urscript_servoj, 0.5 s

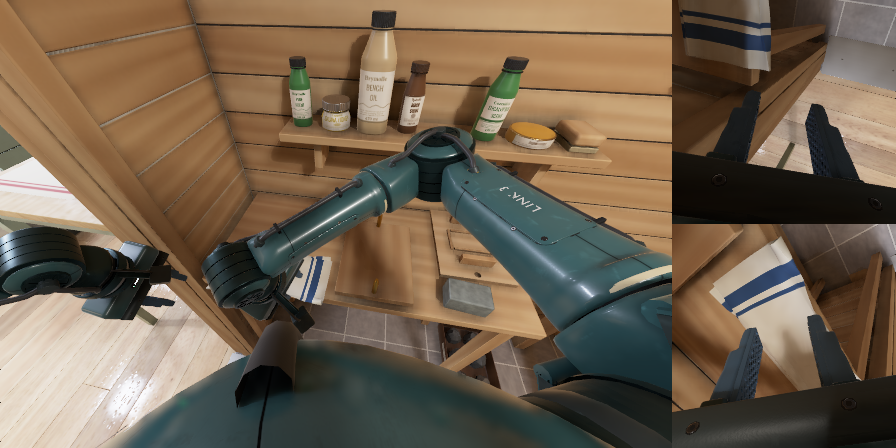R joints 87 1 -103 110 64 -99 62, 361 24 86, 40 -21 -89, -65 62 -44, 39. L joints 98 72 -114 130 -111 60 -54, 395 250 95, 31 -15 -94, -83 43 -34, 39. Torso joints 302. Base. Head -12 46. Camera 108 -17 511, 68 -15 -72, -21 -98 0
servoj([1.5112, 0.0205, -1.8044, 1.9199, 1.1171, -1.7196, 1.0899]) # right
rq_move(165) # right
servoj([1.7080, 1.2606, -1.9817, 2.2758, -1.9448, 1.0456, -0.9351]) # left
rq_move(165) # left
set_torso([0.302])
set_base([0.000, 0.000, 0.0000])
set_head([-0.2103, 0.8019])

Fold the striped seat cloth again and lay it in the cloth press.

servoj([1.4736, 0.0903, -1.6768, 1.8608, 1.1874, -1.6935, 1.2189]) # right
servoj([1.7919, 1.2963, -1.9424, 2.1556, -1.6516, 1.3068, -1.2551]) # left
set_torso([0.305])
